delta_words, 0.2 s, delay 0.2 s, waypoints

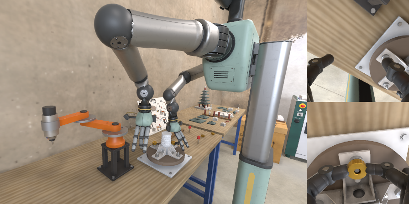R 143 432 851, 8 99 -7, 77 -11 -63, 19, tips 0 -20 128, 23 86 142, 0 17 130, -23 79 145. L -33 317 642, 0 100 0, 14 0 99, 74, tips 0 47 145, 23 -101 131, 0 -45 146, -23 -101 131. Base. Camera 496, 1 19 98, 100 -4 0

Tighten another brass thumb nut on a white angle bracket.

R up 1 away 1 cw 3 close 14t500513493i500501499m500476485r500500500 L right 0 tipaway 0 open 1t500500500i500498498m500501500r500498498 B500500500
